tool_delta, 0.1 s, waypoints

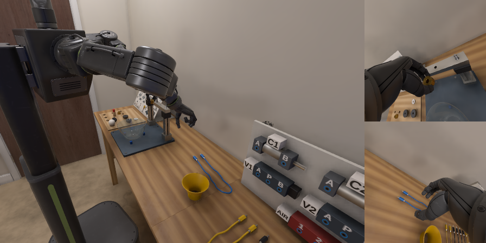R 18 371 726, 0 100 0, 95 0 31, 41, tips 13 12 105, 20 66 105, 5 66 105, -8 33 55, -18 33 50. L -170 349 995, 0 100 0, -58 0 -81, 18, tips 13 -22 104, 20 -54 105, 5 -52 104, -9 -36 47, -18 -35 43. Base. Camera 590, 1 44 90, 100 -2 0

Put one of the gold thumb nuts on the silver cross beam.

R485504502500500501501t500500500i500500500m500500501r500500499l499500499 L559487472500500508485t501488497i499507498m500505499r501501501l500500500 B501500500
